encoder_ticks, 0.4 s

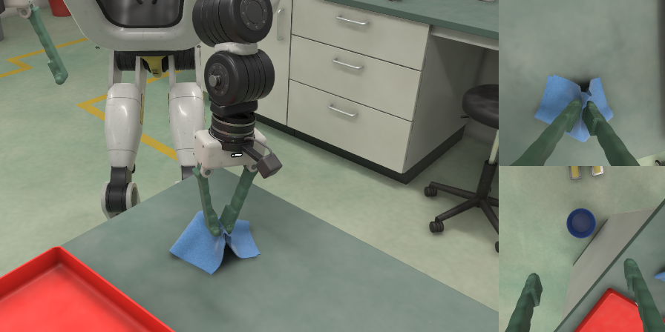R joints 145 17 -101 97 -84 23 168, 557 -123 1065, 0 0 -100, 0 100 0, 124. L joints 128 17 -120 62 -59 22 -16, 726 207 878, 7 -14 -99, 41 -90 15, 3. Torso joints 411. Camera 1388 230 1408, -84 3 -54, 3 100 0
3701,2245,897,3147,1095,2310,3961,124,3505,2239,683,2752,1373,2293,1869,3,411

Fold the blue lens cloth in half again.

3702,2243,898,3147,1094,2310,3963,124,3511,2265,699,2773,1381,2297,1866,6,411
